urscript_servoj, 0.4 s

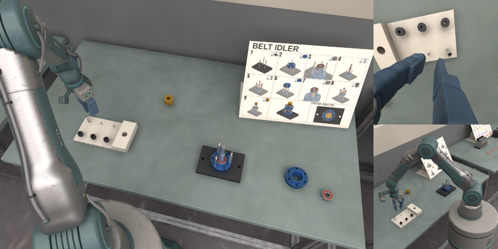R joints -32 39 105 -1 37 59, 489 284 103, 0 -2 -100, 44 90 -2, 20. Torso joints 268. Base. Camera -24 -268 938, 53 18 -83, 27 -96 -3
servoj([-0.5604, 0.6862, 1.8279, -0.0254, 0.6378, 1.0351])
rq_move(197)
set_torso([0.268])
set_base([0.000, 0.000, 0.0000])

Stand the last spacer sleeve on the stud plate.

servoj([-0.6139, 0.7794, 1.7353, -0.0025, 0.6319, 1.0530])
set_base([0.000, 0.000, 0.0001])
